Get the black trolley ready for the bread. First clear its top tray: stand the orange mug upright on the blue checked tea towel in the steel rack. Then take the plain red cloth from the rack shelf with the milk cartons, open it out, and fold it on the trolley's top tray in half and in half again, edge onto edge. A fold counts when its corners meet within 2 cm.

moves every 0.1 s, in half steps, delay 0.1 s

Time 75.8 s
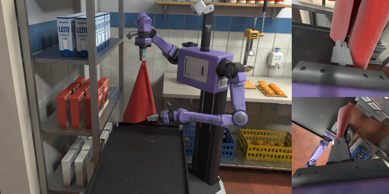C520 R501584638500600500437500578002e508552719 L511676637402518511511500599002e648664623

hold
hold
hold
R495496505501494504500 L508482497500506498500
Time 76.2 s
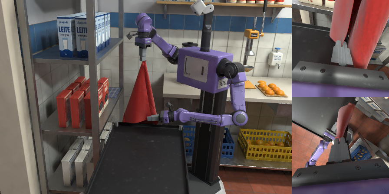C520 R501584638500600500437500578002e508552719 L511676637402518511511500599002e648664623

R490490512500484510500 L515464491499512496500
R485484519499476516500 L523442484497520494500
R482482522500470522500 L529432481497524494500
R480478524500466524500 L535424478497528492500
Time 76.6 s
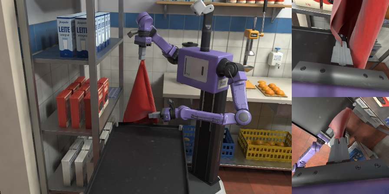C520 R499582641493600499429495571002e508551721 L513668635404520518519501598002e649659613

R480478524500464524500 L535422478498528490500
R478478524500464524500 L537420477498528490500
R478480524500464524500 L537418479496526491500e505346412
R478480524502464524500 L539414481496522489500
